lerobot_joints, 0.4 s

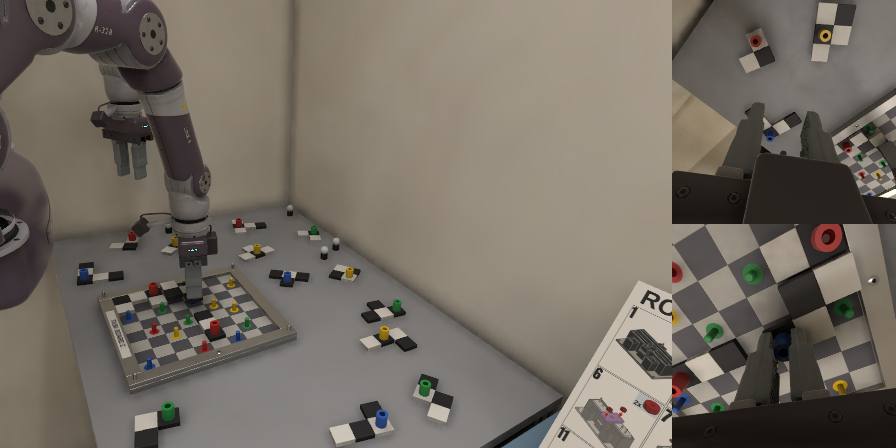R joints -39 45 42 73 0 21 53, 371 63 41, 0 0 -100, 25 97 0, 15. L joints 30 19 21 118 0 21 5, 333 349 202, 0 0 -100, 57 -82 0, 36. Torso joints 816. Base. Camera 132 -739 533, 53 75 -39, 83 -55 7
{"right_j1.pos": -38.9, "right_j2.pos": 44.9, "right_j3.pos": 41.6, "right_j4.pos": 73.2, "right_j5.pos": 0.2, "right_j6.pos": 20.5, "right_j7.pos": 53.4, "right_grip.pos": 16, "left_j1.pos": 30.3, "left_j2.pos": 19.5, "left_j3.pos": 21.5, "left_j4.pos": 117.9, "left_j5.pos": 0.2, "left_j6.pos": 20.9, "left_j7.pos": 4.6, "left_grip.pos": 38, "t1.pos": 816.3, "forward.pos": 0.0, "left.pos": 0.0, "turn_left.pos": 0.0}

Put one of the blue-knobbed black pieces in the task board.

{"right_j1.pos": -38.9, "right_j2.pos": 46.0, "right_j3.pos": 41.6, "right_j4.pos": 72.5, "right_j5.pos": 0.2, "right_j6.pos": 20.1, "right_j7.pos": 53.3, "right_grip.pos": 0, "left_j1.pos": 30.3, "left_j2.pos": 19.5, "left_j3.pos": 21.5, "left_j4.pos": 117.9, "left_j5.pos": 0.2, "left_j6.pos": 20.9, "left_j7.pos": 4.6, "left_grip.pos": 38, "t1.pos": 816.3, "forward.pos": 0.0, "left.pos": 0.0, "turn_left.pos": 0.0}
